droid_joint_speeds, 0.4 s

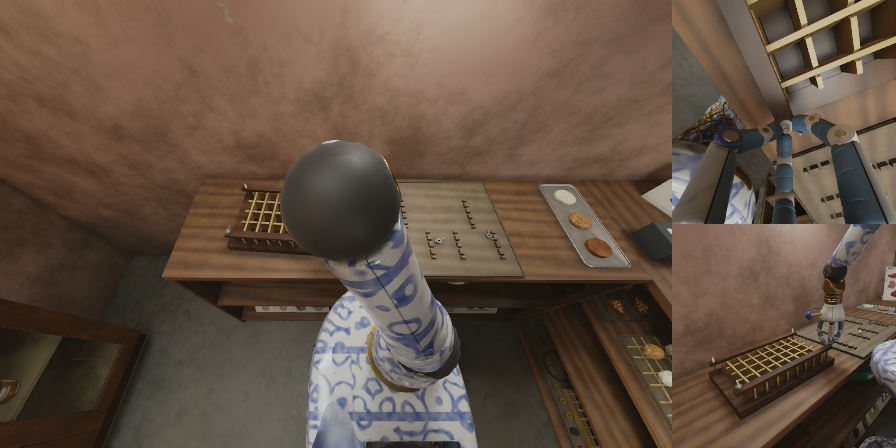R joints -76 25 -61 133 37 40 44, 361 125 93, 1 1 -100, 56 -83 0, 8, tips 0 -11 144, 20 7 147, -3 2 141. Torso joints 497. Base. Head 0 57. Camera 9 152 728, 54 0 -84, 0 -100 0

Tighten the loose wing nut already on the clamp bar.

[0.18, -0.07, 0.20, -0.04, -0.17, -0.04, -0.56, 1.00, 0.000, -0.009, 0.003, 0.038, 0.013, 0.019, -0.003, 0.002, 0.002, 0.000, 0.000, 0.000, 0.000, 0.00, 0.00]
